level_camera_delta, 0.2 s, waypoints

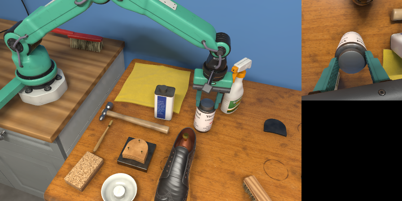R 186 577 572, 0 100 0, -98 0 18, 49. Camera 1498, 0 70 71, 100 0 0

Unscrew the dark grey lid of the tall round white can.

R500497500500500500501
